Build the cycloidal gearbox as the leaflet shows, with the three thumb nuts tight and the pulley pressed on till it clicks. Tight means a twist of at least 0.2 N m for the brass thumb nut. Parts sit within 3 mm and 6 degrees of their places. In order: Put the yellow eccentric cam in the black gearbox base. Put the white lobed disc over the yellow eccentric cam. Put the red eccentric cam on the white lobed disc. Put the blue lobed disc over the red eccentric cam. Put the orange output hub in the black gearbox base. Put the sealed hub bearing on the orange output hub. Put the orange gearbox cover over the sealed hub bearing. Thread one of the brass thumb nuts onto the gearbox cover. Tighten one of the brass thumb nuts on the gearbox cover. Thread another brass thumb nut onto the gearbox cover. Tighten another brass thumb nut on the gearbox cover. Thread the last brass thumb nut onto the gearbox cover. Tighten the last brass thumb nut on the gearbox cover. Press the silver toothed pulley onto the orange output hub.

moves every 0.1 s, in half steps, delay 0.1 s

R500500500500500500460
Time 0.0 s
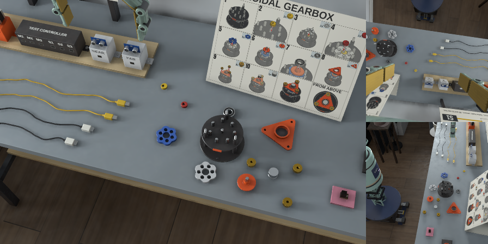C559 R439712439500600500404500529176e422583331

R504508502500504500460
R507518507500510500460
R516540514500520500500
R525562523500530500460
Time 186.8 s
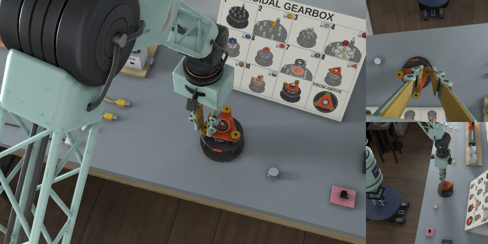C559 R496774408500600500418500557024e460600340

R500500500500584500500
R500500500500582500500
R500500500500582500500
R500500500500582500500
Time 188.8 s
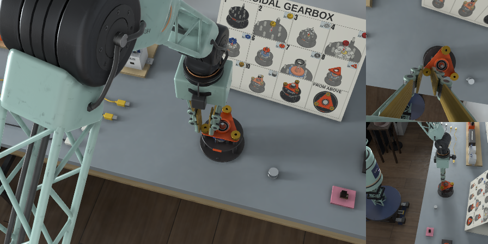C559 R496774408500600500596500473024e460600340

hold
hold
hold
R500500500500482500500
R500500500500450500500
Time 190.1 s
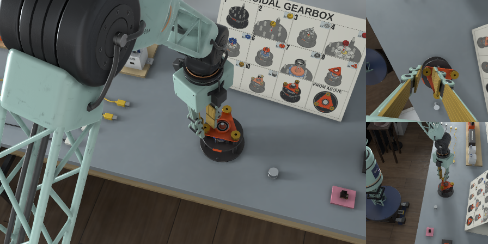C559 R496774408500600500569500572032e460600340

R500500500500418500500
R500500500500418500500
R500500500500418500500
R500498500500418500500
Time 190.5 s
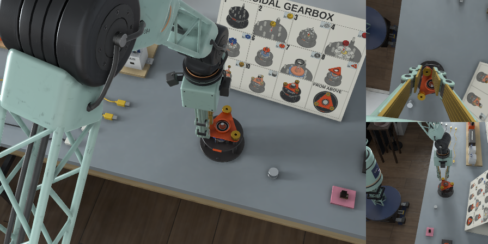C559 R496774408500600500515500599032e460600340

R500498500500418500500
R500500500500418500500
R500502500500418500500
R500500500500420500500
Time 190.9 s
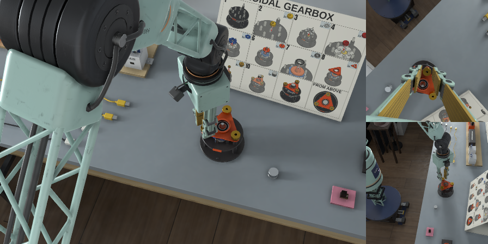C559 R496774408500600500456500590032e460600340

R500498500500436500500
R500500500500456500480
R500500500500476500500
hold
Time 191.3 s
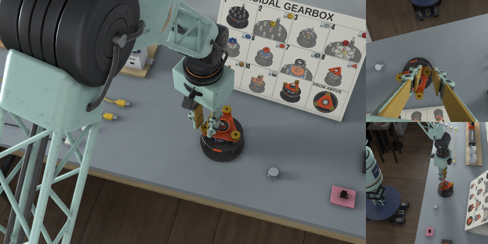C559 R496774408500600500419500559032e460600340

R500500500
R500500500500500500500
hold
hold
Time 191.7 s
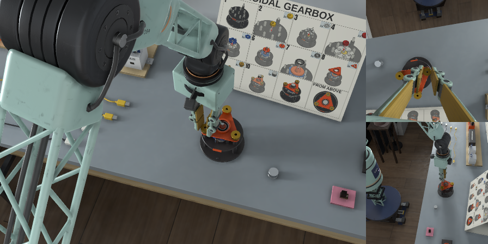C559 R496774408500600500417500556024e460599340

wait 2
R500500500500534500500
R500500500500568500500
R500500500500582500500
R500500500500582500500
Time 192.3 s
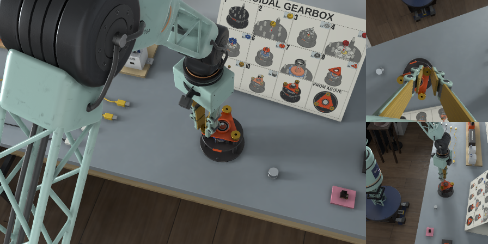C559 R496774408500600500433500574024e460599340

R500500500500584500500
R500500500500584500500
R500500500500582500500
R500500500500582500500
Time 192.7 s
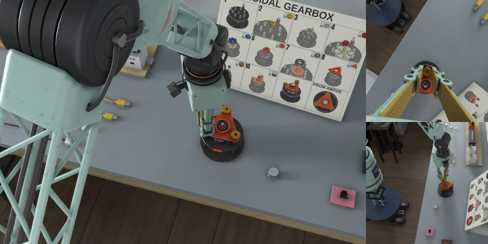C559 R496774408500600500488500599024e460599340

R500500500500582500500
R500500500500584500500
R500500500500584500500
R500500500500582500500
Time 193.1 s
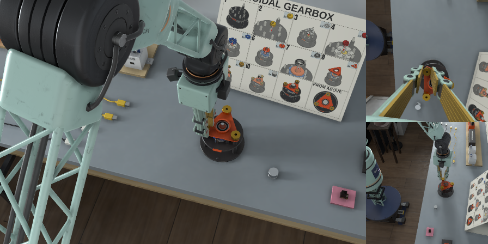C559 R496774408500600500547500588024e460600340

R500500500500582500500
R500500500500584500500
R500500500500578500500
R500500500500550500500
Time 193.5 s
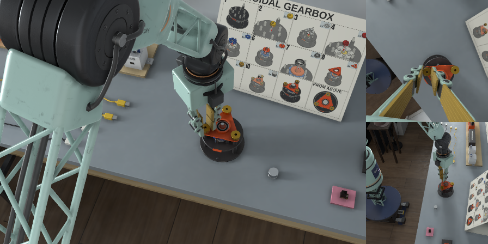C559 R496774408500600500589500546024e460600340

R500500500502520500500
hold
R500500500500502500500
hold
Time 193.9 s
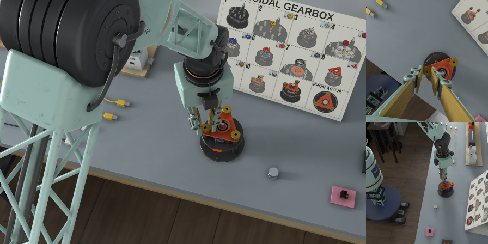C559 R496774408500600501597500525024e460599339

hold
R500500500502530500500
R500500500502558500500
R500500500500572500500
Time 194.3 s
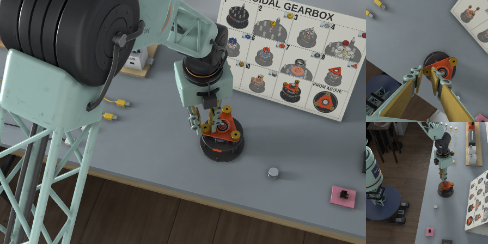C559 R496774408500600500598500517025e460600340

R500500500500568502500
R500500500500544500500
R500500500
hold
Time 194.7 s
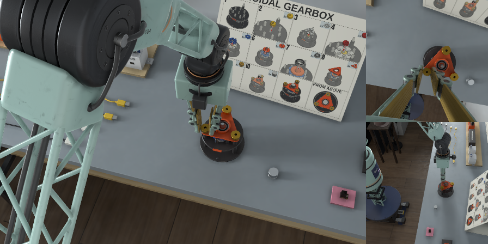C559 R496774408500600500597500474024e460600340

hold
R500500500500500500510
R500500500500500500508
hold
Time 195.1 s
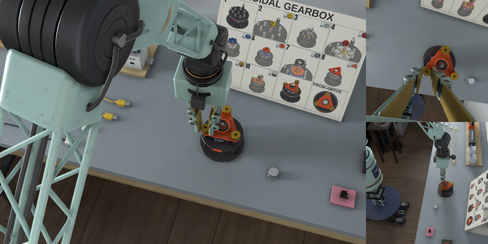C559 R496774408500600500596500473024e460599340

hold
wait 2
R500494500
R500482500
R504468499500494500500
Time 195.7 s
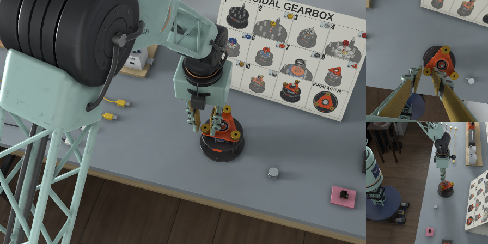C559 R496773408500600500596500473032e460599339

R509456495500480500500
R526458485498466500508
R550468474498452500500
R571492465498442502500
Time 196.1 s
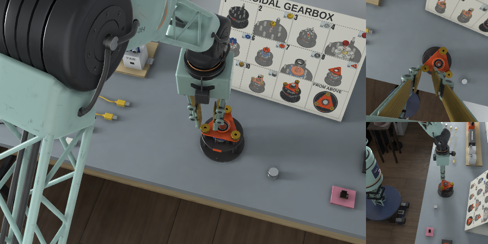C559 R499765407501600501599499486032e459595335

R582510458500436502500
R587520455500432500500
R587524455500432498500
R584528456498432498500
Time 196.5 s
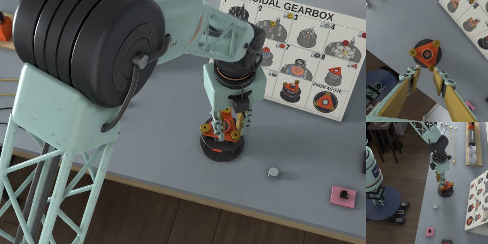C559 R515766398499600501595501532040e469596330

R582534458498430498500
R578542460500432498500
R569552463501434496500
R558560469501436496500
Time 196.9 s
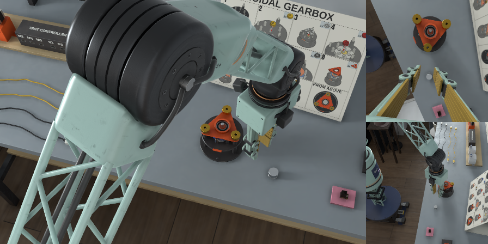C559 R532773390498600500567501574040e481602328

R541568481499442496500
R526566487499450496500
R511552495501464496500
R502532498501478496500
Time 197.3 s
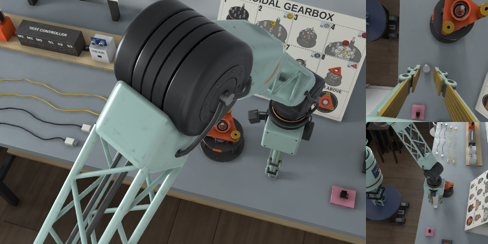C559 R541786385499600500530501595040e491610330

R500512500
R498502500500498498500
hold
hold
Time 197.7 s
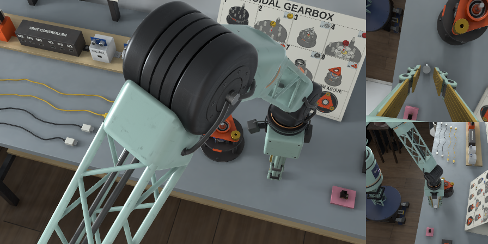C559 R542790385500600500520500598040e492612332

R500506500
R500514500
R500522500
R498524500
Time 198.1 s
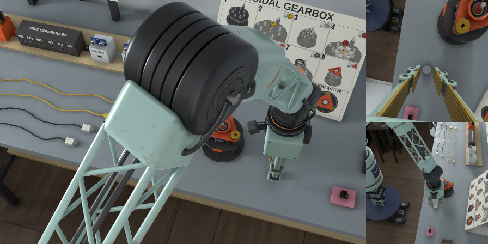C559 R542792384500600500521500598040e493613332

R498522500
R500516500
hold
R500502500
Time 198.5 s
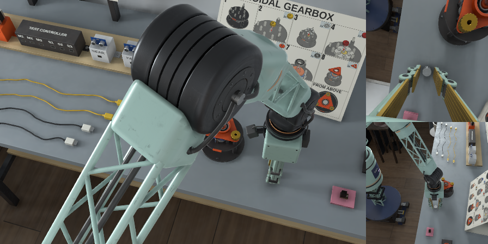C559 R542796384500600500521500598040e494616334

hold
hold
R500500500500500500472
hold
hold
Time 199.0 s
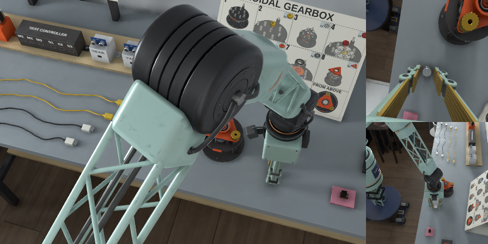C559 R542797384500600500521500598040e494616334

hold
hold
hold
R500498500
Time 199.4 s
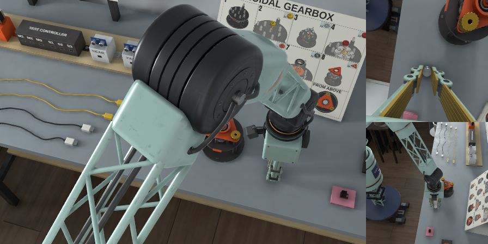C559 R542797384500600500521500598024e494616334

R500488500
R500474500
R496450501
R489428507
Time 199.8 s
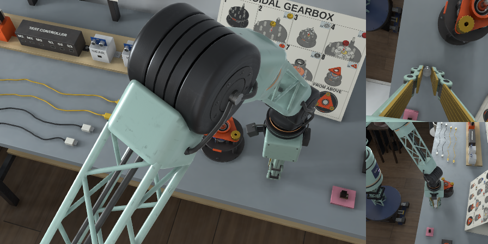C559 R542793384500600500521500598024e493614333

R478414517
R466412528
R450422540
R439434549
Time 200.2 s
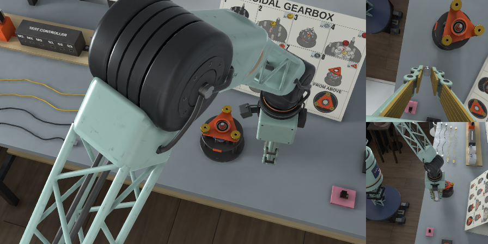C559 R536775389501600501521499598024e485604328

R430450558
R426464561
R421474562
R422484560
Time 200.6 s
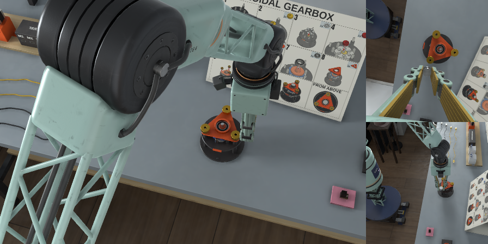C559 R521765400501600500521500598024e473599331

R435502552
R452520540
R473528523
R489526509
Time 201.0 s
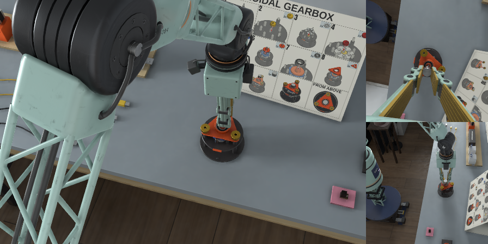C559 R509766410501600499521501598024e465599337

R498516502
hold
hold
hold
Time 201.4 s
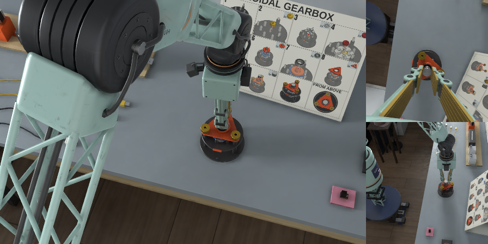C559 R508769411500600500521500598024e465601339

R500506500
R500512500
R500516500
R500518500
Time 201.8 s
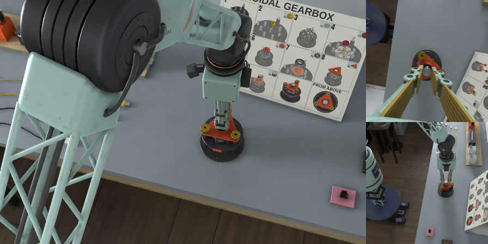C559 R508771411500600500521500598024e466602339

R500518500
R500516500
R500512500
R500514500
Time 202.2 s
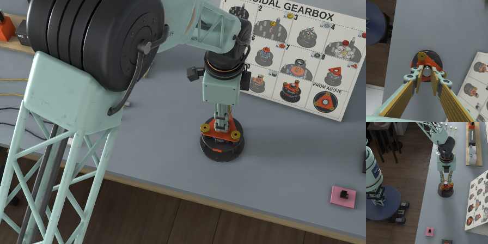C559 R508774411500600500521500598024e466603341

R500518500
R500520500
R500520500
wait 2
R500516500
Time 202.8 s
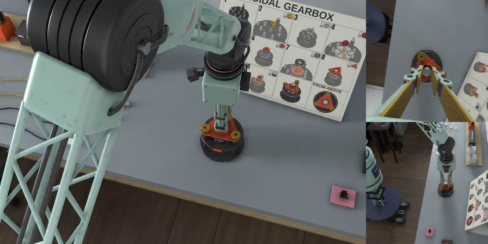C559 R508774411500600500521500598024e467604341

R500512500
R500506500
R500500500
R500494500
R500490500
hold
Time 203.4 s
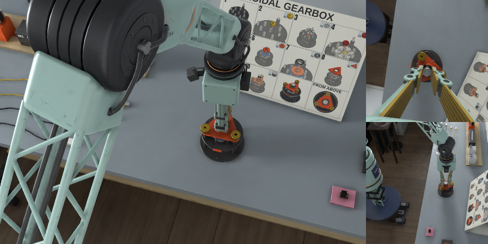C559 R508773411500600500521500598024e466603341

hold
R500500500
R500504500
hold
R500504500500500500510
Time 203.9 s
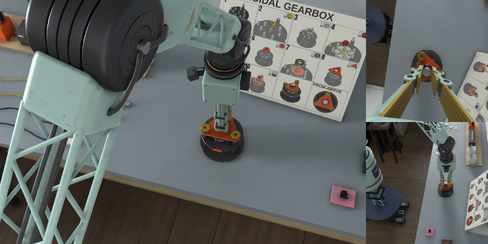C559 R508773411500600500521500598024e466603341

R500500498500500500508
hold
R500500500
R500498500
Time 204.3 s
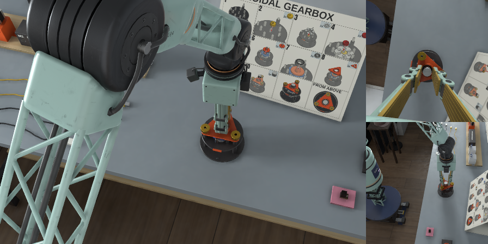C559 R508774411500600500521500598032e467603341

R500484500
R500464500
R498442498
R493430489500500500540
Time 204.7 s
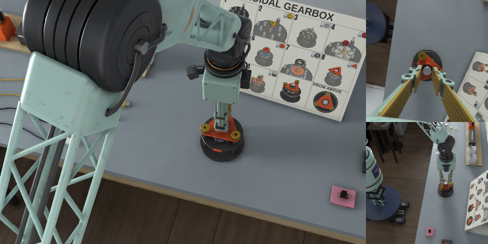C559 R508770411500600500521500598032e466602339

R484420470500500500540
R470420450500500502540
R461432430498500502540
R454444421498500502540
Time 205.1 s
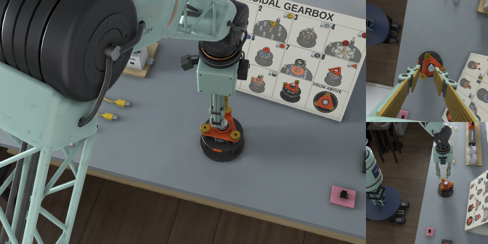C559 R505754405501600501521499598049e459591328

R454454421
R459460428
R470472448
R482484467
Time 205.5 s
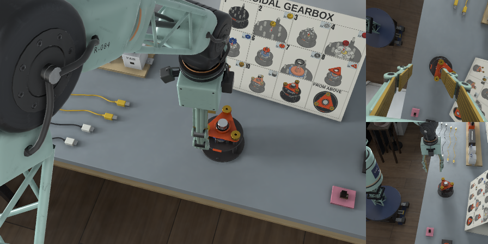C559 R496744389501600502521498598089e450579313

R492494485
hold
hold
hold
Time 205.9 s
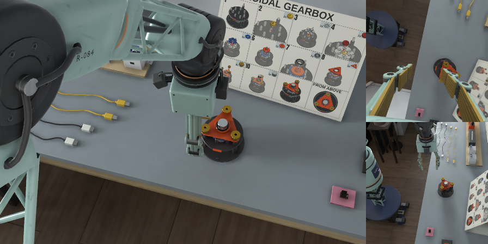C559 R493741385500600501521499598089e448576310

hold
hold
hold
hold
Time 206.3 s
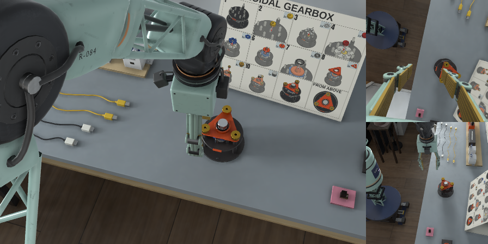C559 R493741385500600500521500598089e449577310

hold
hold
hold
hold
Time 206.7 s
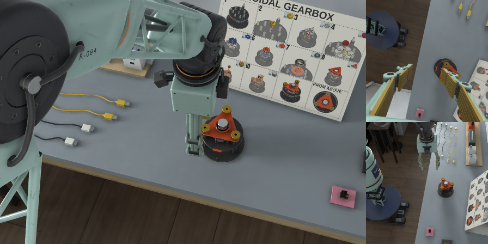C559 R493741385500600500521500598089e449577310

hold
hold
hold
hold
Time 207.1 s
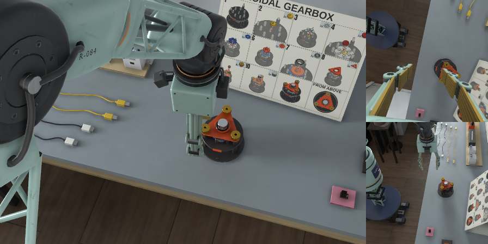C559 R493741385500600500521500598089e449577310

done
